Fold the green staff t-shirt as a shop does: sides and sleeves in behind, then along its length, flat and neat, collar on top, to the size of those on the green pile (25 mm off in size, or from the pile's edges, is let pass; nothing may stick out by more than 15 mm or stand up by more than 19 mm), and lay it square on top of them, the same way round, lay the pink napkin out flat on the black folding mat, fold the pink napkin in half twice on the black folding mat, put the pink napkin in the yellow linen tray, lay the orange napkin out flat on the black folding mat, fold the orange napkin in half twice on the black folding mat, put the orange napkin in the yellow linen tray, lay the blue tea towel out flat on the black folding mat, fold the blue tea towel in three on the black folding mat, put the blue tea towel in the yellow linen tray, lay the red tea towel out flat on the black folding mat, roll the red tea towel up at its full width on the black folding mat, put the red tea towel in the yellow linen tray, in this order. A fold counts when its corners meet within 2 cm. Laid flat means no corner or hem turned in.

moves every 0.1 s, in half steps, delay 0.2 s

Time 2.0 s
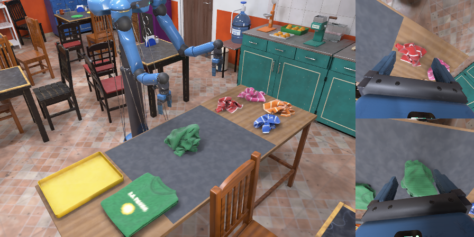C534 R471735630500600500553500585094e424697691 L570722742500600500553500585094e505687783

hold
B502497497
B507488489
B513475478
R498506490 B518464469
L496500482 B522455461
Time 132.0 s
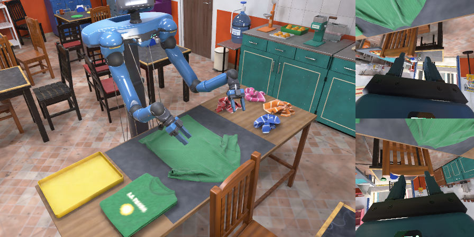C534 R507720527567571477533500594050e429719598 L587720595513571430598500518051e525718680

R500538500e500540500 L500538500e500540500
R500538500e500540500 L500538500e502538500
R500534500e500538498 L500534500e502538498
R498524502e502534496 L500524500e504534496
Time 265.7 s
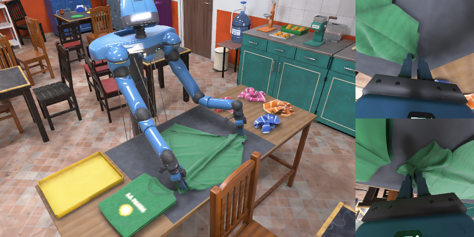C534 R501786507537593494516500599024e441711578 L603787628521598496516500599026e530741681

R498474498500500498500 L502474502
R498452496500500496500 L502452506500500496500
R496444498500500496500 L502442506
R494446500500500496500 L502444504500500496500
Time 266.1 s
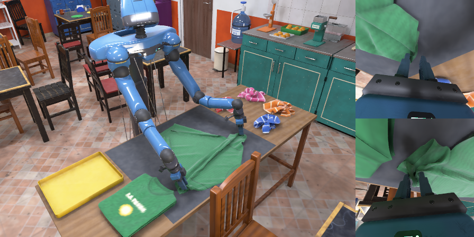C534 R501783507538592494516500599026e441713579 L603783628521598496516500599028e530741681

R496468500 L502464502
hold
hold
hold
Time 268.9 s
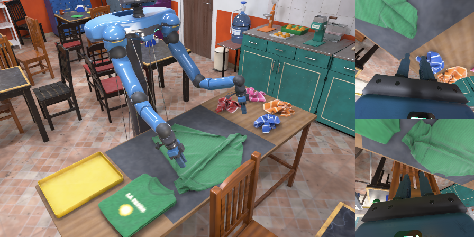C534 R500742506540591494516500599026e439685581 L603742629524597496516500599028e531707680

R494500512502506504500 L488500504500512502500
R490504522502508504500 L478504508502514502500
R485506532502510504500 L470506510502514502500
R481508542502510506500 L460506511500516502500
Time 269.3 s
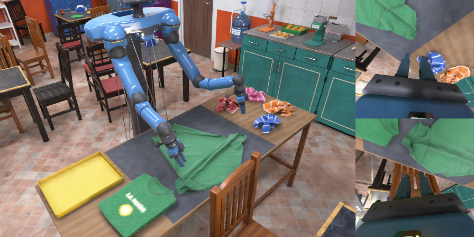C534 R499742508538592493520499598026e439687582 L602742629523597495522500598028e530708681

R479510550502508506504 L450506515500516502500
R475512560502508504500 L442512519502514502500
R473512568504508504500 L434514521502514502504
R473514574504508506500 L426516521502516502500
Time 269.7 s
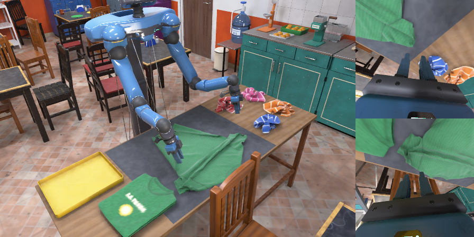C534 R495744518534594492527499596026e436699590 L592743632521598493533499594028e524714685

R471516578502510506500 L420516523502516504500
R469518581502510504500 L418518523502514504500
R465520587504508504500 L414518523502514502500
R463520591504508506500 L410518525502514502500
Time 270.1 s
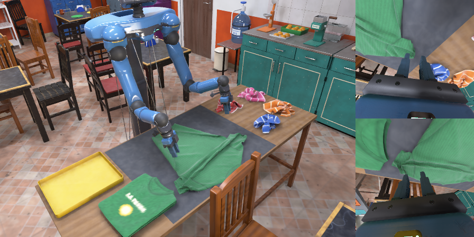C534 R489747534530595491534499594030e431712603 L575747637518598492544499590032e514722691

R460522593504508506504 L408518524502516504500
R462522595502508506500 L408520526502516504500
R466520597502508506500 L406522528502514502503
R466520595504508506500 L406522528502514502500
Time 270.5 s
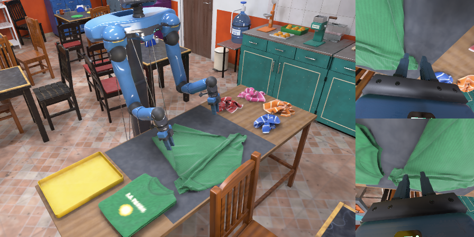C534 R481752554526596491540498592030e423723619 L555751643516598491554498584032e501728701

R462522593504508506500 L408522528502516504500
R461522591504508504500 L410520527502516504500
R461520589504510504500 L410518527502514504500
R463520585504510506500 L412518525502514504500
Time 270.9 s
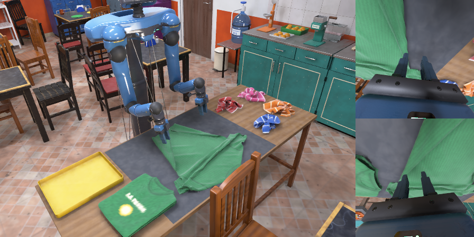C534 R473756576521597491546499589034e414730635 L535756649514599491564498577035e488732713

R467520581504508506506 L416518523500514504505
R471516576502508506500 L426518521500514504500
R473514572502508504500 L434516521502516502500
R475512564504508504500 L438514519502516502500
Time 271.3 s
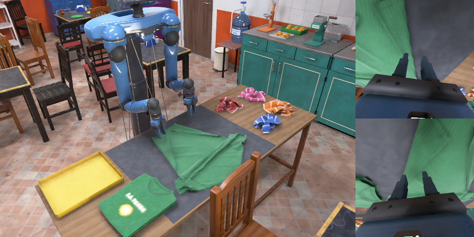C534 R465761594517598491552499585040e403732649 L515760655511599491572499570035e480732727

R477510558504508506500 L444514515502516504500
R479508548504508506500 L452512511500514504500
R483506538502510504500 L460508511500514504500
R490506526502510504500 L470504508502516504500
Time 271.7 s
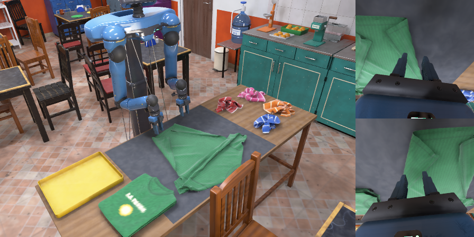C534 R460763608512599492558500582040e393731657 L502763659508599491580499561040e479730737

R494504516504508506500 L480504504502516502500
R496502508 L490502502
L498500500500504502500
hold
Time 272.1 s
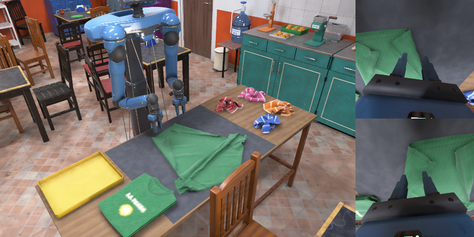C534 R458764613508599493563500578040e389731658 L496764661506599491586500551040e479730741

hold
R498500498500514500500 L496502496500486500500
R498500494500526500500 L490506492500474500500
R496500490500528500500 L484510484500472500500
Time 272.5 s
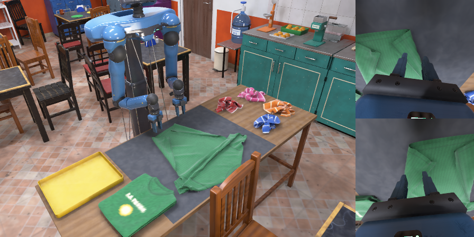C534 R457764613508599493564500577040e389731658 L496764660505599491585500552040e479730741

R492502488500526500500 L478512476500472500500
R492502486500528500500 L470516470500472500500
R492500484500528500500 L467518467500472500500
R490498484500528500500 L467522467500472500500
